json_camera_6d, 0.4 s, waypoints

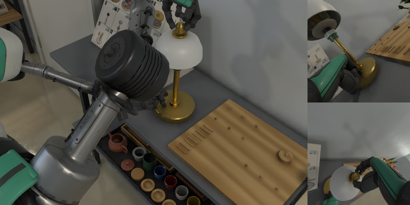R 69 -209 851, 1 71 71, 100 -2 0, 23, tips 16 29 124, 24 67 126, 6 67 126, -10 42 56, -22 42 51. L 28 10 1049, 47 47 75, -80 59 12, 0, tips 21 -44 80, 17 -51 125, 6 -44 75, -10 -40 66, -23 -39 60. Base. Camera 770, 1 -71 -71
{"right": {"position": [0.069, -0.209, 0.851], "rotation": [-0.014, -0.705, 0.709, 1.000, -0.019, 0.002], "gripper": 0.023, "thumb": [0.016, 0.029, 0.124], "index": [0.024, 0.067, 0.126], "middle": [0.006, 0.067, 0.126], "ring": [-0.010, 0.042, 0.056], "little": [-0.022, 0.042, 0.051]}, "left": {"position": [0.028, 0.010, 1.049], "rotation": [0.382, 0.653, -0.654, -0.797, 0.590, 0.124], "gripper": 0.000, "thumb": [0.021, -0.044, 0.080], "index": [0.017, -0.051, 0.125], "middle": [0.006, -0.044, 0.075], "ring": [-0.010, -0.040, 0.066], "little": [-0.023, -0.039, 0.060]}, "base": [0.000, 0.000, 0.000]}

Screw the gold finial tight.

{"right": {"position": [0.073, -0.209, 0.854], "rotation": [-0.743, -0.467, 0.479, 0.669, -0.523, 0.528], "gripper": 0.027, "thumb": [0.016, 0.028, 0.124], "index": [0.024, 0.069, 0.126], "middle": [0.006, 0.068, 0.126], "ring": [-0.010, 0.043, 0.055], "little": [-0.021, 0.041, 0.052]}, "left": {"position": [0.029, 0.022, 1.064], "rotation": [0.386, 0.655, -0.649, -0.810, 0.577, 0.101], "gripper": 0.000, "thumb": [0.022, -0.044, 0.080], "index": [0.016, -0.052, 0.125], "middle": [0.006, -0.043, 0.074], "ring": [-0.010, -0.040, 0.067], "little": [-0.022, -0.038, 0.060]}, "base": [0.000, 0.000, 0.000]}
